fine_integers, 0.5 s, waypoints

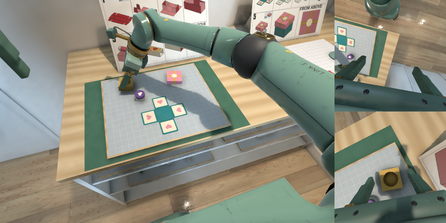R 630 -9 53, 13 48 -87, 97 -26 0, 78. L 406 188 304, 0 0 -100, 0 100 0, 110. Base. Camera 155 -22 464, 55 -18 -82, -31 -95 0
62974,-941,5317,-21920,-16811,-5832,7800,40639,18819,30390,13,-31408,3,11000,0,0,0

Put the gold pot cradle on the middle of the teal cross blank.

62854,-1037,2646,-21923,-16806,-5828,7800,40648,18822,30385,13,-31413,2,11000,27,15,-1
